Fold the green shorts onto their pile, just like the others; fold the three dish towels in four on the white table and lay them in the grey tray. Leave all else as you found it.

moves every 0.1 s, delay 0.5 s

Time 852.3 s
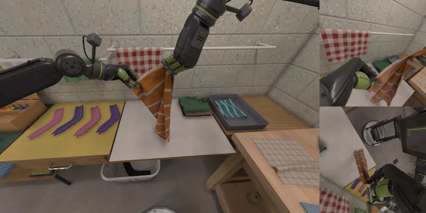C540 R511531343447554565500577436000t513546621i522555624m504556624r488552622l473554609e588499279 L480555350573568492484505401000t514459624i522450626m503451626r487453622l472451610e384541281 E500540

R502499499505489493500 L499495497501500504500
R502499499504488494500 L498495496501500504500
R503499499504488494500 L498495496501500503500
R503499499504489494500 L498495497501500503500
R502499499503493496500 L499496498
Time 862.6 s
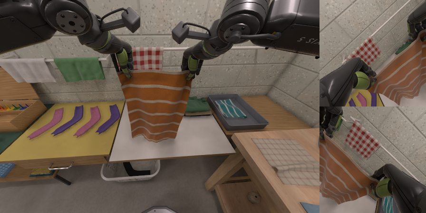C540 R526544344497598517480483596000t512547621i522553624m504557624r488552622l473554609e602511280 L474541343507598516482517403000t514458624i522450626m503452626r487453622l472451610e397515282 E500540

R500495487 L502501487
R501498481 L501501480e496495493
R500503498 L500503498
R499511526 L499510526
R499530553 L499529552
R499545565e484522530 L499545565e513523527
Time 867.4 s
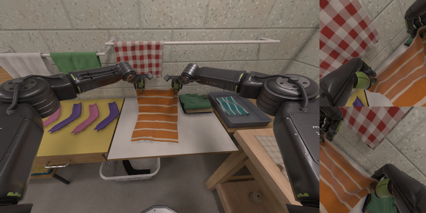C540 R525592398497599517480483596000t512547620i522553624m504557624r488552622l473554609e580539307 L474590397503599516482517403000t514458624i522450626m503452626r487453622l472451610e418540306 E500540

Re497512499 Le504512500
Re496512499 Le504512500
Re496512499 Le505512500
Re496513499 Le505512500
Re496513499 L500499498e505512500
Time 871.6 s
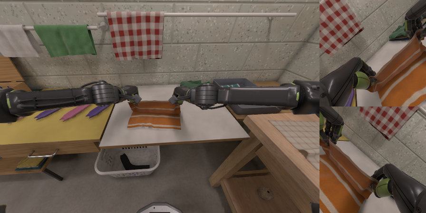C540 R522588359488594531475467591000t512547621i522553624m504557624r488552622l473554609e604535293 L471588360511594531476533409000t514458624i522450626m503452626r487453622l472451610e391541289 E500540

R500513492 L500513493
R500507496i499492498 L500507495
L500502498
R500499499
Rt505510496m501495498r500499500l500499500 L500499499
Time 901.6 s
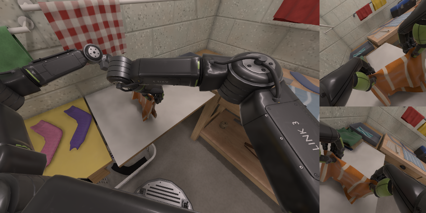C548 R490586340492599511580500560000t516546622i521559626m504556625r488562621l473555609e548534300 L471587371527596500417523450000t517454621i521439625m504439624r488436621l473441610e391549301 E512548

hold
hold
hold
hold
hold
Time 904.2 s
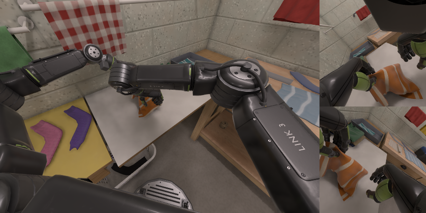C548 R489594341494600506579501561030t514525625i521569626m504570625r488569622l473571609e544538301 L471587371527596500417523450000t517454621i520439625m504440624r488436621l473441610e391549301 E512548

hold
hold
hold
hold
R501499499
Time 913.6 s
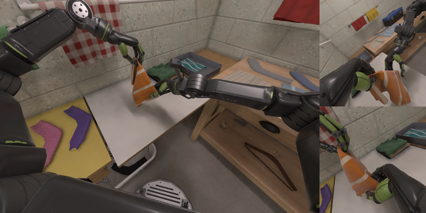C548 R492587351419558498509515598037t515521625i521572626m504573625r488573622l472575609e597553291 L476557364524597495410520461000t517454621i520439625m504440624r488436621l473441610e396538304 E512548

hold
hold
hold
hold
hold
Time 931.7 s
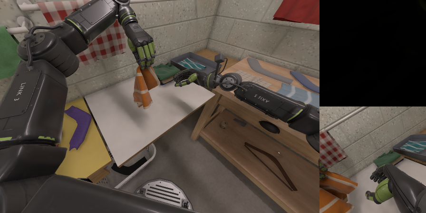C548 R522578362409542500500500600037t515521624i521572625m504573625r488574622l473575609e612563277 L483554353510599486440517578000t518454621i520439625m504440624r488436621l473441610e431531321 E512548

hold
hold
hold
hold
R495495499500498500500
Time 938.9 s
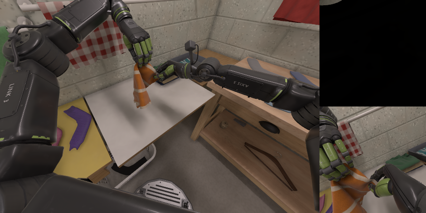C548 R497568359415553494490494599000t517544622i522558626m505558625r488552622l473554609e599547289 L481550352512599487433517572000t518454621i520439625m504440624r488436621l473441610e425530319 E512548

R504471499504507486500 L498491498501493500500
R503471499504507485500 L498491498501493500500
R502473499504506486500 L498490498500494500500
R502476499504505488500 L498491498500494500500
R501480499503504491500 L498491498500494500500
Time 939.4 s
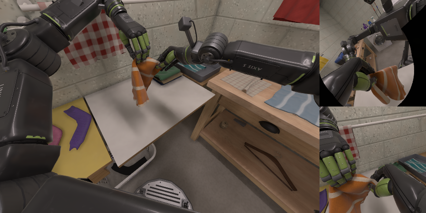C548 R499557360426567505496488599000t517544622i522558626m505558625r488552622l473554609e597532288 L479547352513598488426517565000t518454621i520439625m504440624r488436621l473441610e421528317 E512548

R500483499502504492500 L499492498500494500500t500490495i500511496m501503499
R500485498502504493500 L499492497500494500500t499500499i500506498m501500500r500500501l499497500
R501487498502503495500 L498492497500494500500t498515503i500495500m500492501r500495501l500490500e494494495
R501488498501503496500 L497492497500494500500t498521503i500491500m500490501r500494501l500491500
R500488498501503496500 L496490497500494501500t498521503i501488501m500490501r500494500l501492500
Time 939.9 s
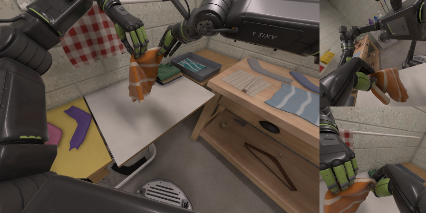C548 R502543361449584519504480598000t517544622i522558626m505558625r488552622l473554609e589516285 L478542352514599491418517555000t517454621i520439625m504440624r488436621l473441610e417527315 E512548

R499488497501502496500 L493487496499494502500t499511501i500494501l500493499
R499489497501502497500 L490485495497494502500t500505500i500497500r500497500l500494500
R499489496501502497500 L488485493496493503500t500501500
R498490495501502497500 L487485493495493504500t500501500i500499500m500499500l500498500
R498491495500502498500 L486487493494493504500
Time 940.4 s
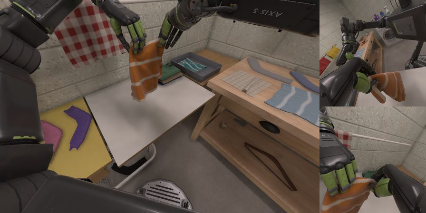C548 R502535361460588525508476597000t517544622i522558626m505558625r488552622l473554609e584509283 L476538351515598492413517546017t516467623i521435625m504434625r488432622l473433610e414525312 E512548

R499493496500502499500 L486491493494492504500i500499500r500499500
R499495497500502499500 L487495493494491504500l500499500
R499496497500502498500 L488499494493491503500t500501500
R499496496 L488501494493490502500
R499497496500502499500 L487502495492489502500m500499500e488502492
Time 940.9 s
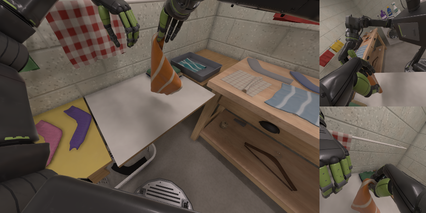C548 R501530360467590528510474596000t517544622i522558626m505558625r488552622l473554609e579505282 L470531349512599488407515533035t515478624i521428625m504428625r488428622l473426610e411522309 E512548

R499497497 L488503495491489502500e488502492
R499498497500501499500 L489504495490488501500
R500498497500501499500 L489506495490488501500
R500498497500502499500 L489508495491488501500
R499498497 L489508495491488500500
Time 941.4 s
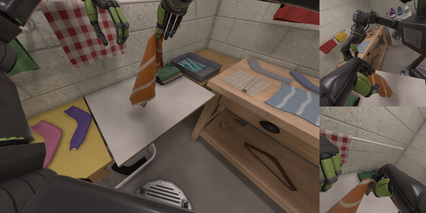C548 R500528359470591528513474596000t517544622i522558626m505558625r488552622l473554609e576503281 L464529346509597479402513518036t515479624i521427625m504428625r488427622l473425609e406522306 E512548

R499498497 L490508495491489500500
R500498497500501500500 L491509496491489500500
L493507497493491501500
hold
L500499498499499500500
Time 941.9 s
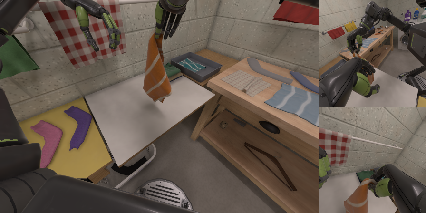C548 R499528358473592529515475595000t517544622i522558626m505558625r488552622l473554609e574501281 L456532344513592463401511492037t515479624i521427625m504427625r488427622l473425609e399525302 E512548

hold
hold
hold
hold
hold
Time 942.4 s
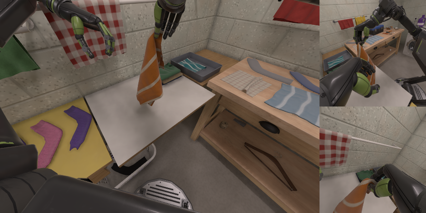C548 R499527358473592529516475595000t517544622i522558626m505558625r488552622l473554609e574501281 L452536342520586454404508474037t515479624i521427625m504427625r488427622l473425609e393529298 E512548

hold
hold
hold
hold
hold
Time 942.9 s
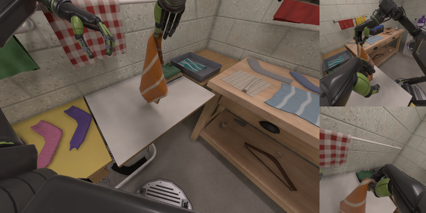C548 R499527358473592529516475595000t517544622i522558626m505558625r488552622l473554609e574501281 L452536342520586453404508474037t515479624i521427625m504427625r488427622l473425609e393529298 E512548

hold
hold
hold
hold
hold
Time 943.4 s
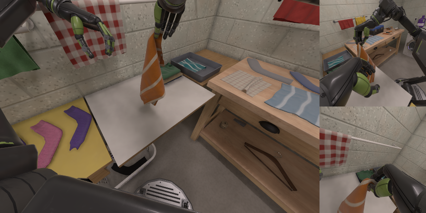C548 R499527358473592529516475595000t517544622i522558626m505558625r488552622l473554609e574501281 L452536342520586453404508474037t515479624i521427625m504427625r488427622l473425609e393529298 E512548

hold
hold
hold
hold
hold
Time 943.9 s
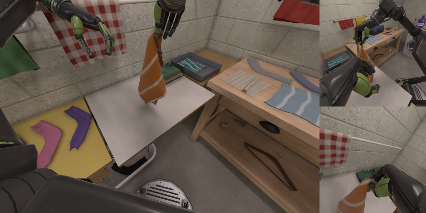C548 R499527358473592529516475595000t517544622i522558626m505558625r488552622l473554609e574501281 L452536342520586453404508474037t515479624i521427625m504427625r488427622l473425609e393529298 E512548

hold
hold
hold
hold
hold
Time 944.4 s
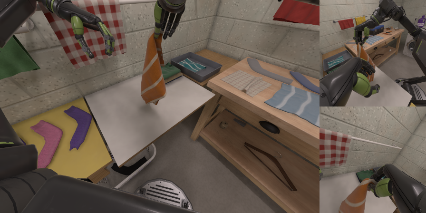C548 R499527358473592529516475595000t517544622i522558626m505558625r488552622l473554609e574501281 L452536342520586453404508474037t515479624i521427625m504427625r488427622l473425609e393529298 E512548

hold
hold
hold
hold
hold
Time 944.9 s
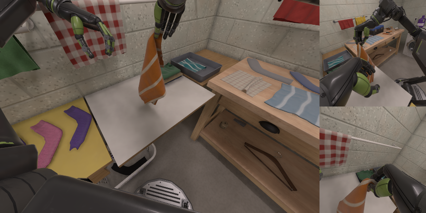C548 R499527358473592529516475595000t517544622i522558626m505558625r488552622l473554609e574501281 L452536342520586453404508474037t515479624i521427625m504427625r488427622l473425609e393529298 E512548

hold
hold
hold
hold
R502499496500499500500 L502503498498497500500
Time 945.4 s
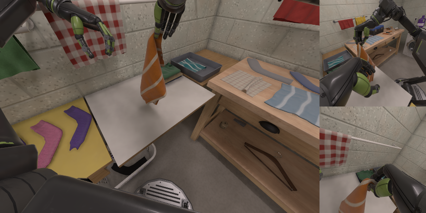C548 R499527358473592529516475595000t517544622i522558626m505558625r488552622l473554609e574501281 L452536342520586453404508474037t515479624i521427625m504427625r488427622l473425609e393529298 E512548

R504499494500498500500 L503507497496493500500
R505499493500497500500 L503510497495491500500
R506499493500497500500 L503511497495491499500
R506499492500496500500 L503512497494490498500
R506499492500496500500 L504512497494489498500e489507489
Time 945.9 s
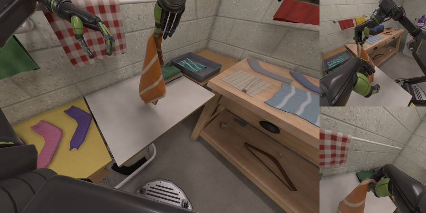C548 R499527358473592529516475595000t517544622i522558626m505558625r488552622l473554609e574501281 L452536342520586453404508474037t515479624i521427625m504427625r488427622l473425609e393529298 E512548

R506499492500496500500 L505513498494488498500
R506498492499496501500 L506513497494488497500
R506498492499495500500 L506515497493488497500
R506499492500495500500 L506515498493488497500
R506499492500496500500 L506516498493488496500
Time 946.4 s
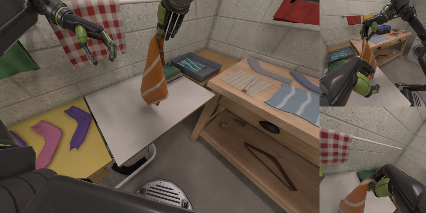C548 R501527355472592528511475596000t517544622i522558626m505558625r488552622l473554609e578501280 L453542341529581449409506459037t515479624i521427625m504427625r488427622l473425609e388533294 E512548

R506499492500496500500 L507516498493487496500
R505499492499495500500 L507516498493487495500
R505499493499495500500 L507517498494488495500
R505499494500495500500 L508517498494488495500
R505499494500495500500e507501496 L508517499493488495500
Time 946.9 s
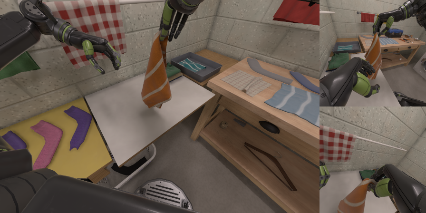C548 R504527351470592525503475597000t517544622i522558626m505558625r488552622l473554609e584503278 L457550340544573447421504439037t515479624i521427625m504427625r488427622l473425609e382538288 E512548

R505498493499495499500 L508516499493488494500
R505498493499495499500 L509516499494488494500
R505499494500495500500 L509516499495488493500
R504499495500495500500 L510516499496488493500
R504499495499496499500 L511515500497489493500
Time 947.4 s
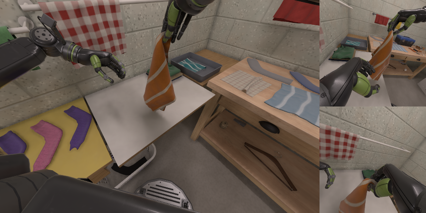C548 R506528348468592521495476597000t517544622i522558626m505558625r488552622l473554609e589505277 L461559340562562451437501423037t515479624i521427625m504427625r488427622l473425609e378545282 E512548

R504499495499496499500 L511515500497489492500
R503499495499496499500 L511515500498489492500
R503499496500496500500 L511513500498490492500
R503499496500496500500 L511512500499491492500
R503499496499497499500 L510511501499492493500
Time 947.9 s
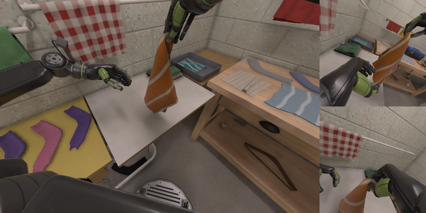C548 R508527345467593518486477596000t517544622i522558626m505558625r488552622l473554609e593506276 L466568341578548460455499410037t515479624i521427625m504427625r488427622l473425609e375550276 E512548

R502498497499498499500 L509509501499494495500
R501498498500498500500 L507506500499495496500
R501499498500498500500 L505504499500496497500e500506500
R502499498e500501501 L503503499500496498500e499510498
hold
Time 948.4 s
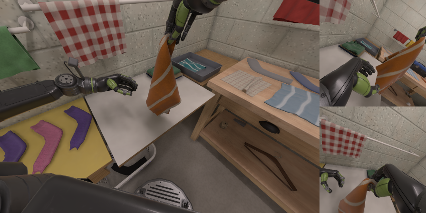C548 R509527343467593514478478595000t517544622i522558626m505558625r488552622l473554609e595508276 L472575342591534474473500404037t515479624i521427625m504427625r488427622l473425609e373552273 E512548

L500500499500499499500
R501499498
L501499499
hold
hold
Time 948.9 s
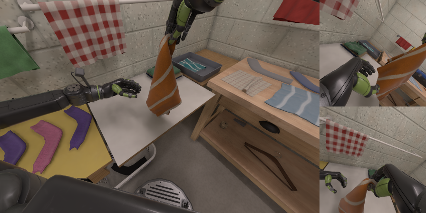C548 R510527343468594512475479595000t517544622i522558626m505558625r488552622l473554609e595508276 L475579343595527483482500402037t515479624i521427625m504427625r488427622l473425609e374555273 E512548

hold
L502499499
R501499498
hold
hold
hold
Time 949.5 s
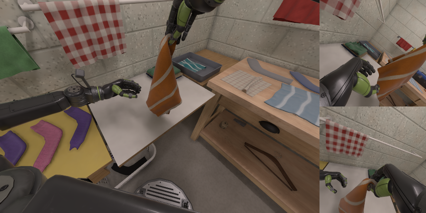C548 R510527343468594512475479595000t517544622i522558626m505558625r488552622l473554609e595508276 L475579343595526483483500401037t515479624i521427625m504427625r488427622l473425609e374556273 E512548

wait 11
Re500506505
Re501512509
R501500499500499500500e500513510
R502499498500497499500e501510507 L502499501500502500500
R502498498500495499500e501507504 L503499502500503500500
R502498498500493499500 L503499503500504500500
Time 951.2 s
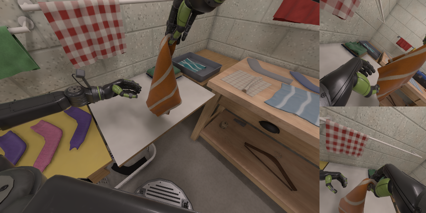C548 R510527342468594512475479595000t517544622i522558626m505558625r488552622l473554609e595508276 L475579343595526483483500402037t515479624i521427625m504427625r488427622l473425609e374556273 E512548

R502499497500492499500 L503499503500505500500
R502499497500491499500 L503498504500505500500e505507508
R502499497500491498500 L503499505500505500500
R503499497500490498500 L503500505500506500500
R502499496500490498500 L503499505500506500500
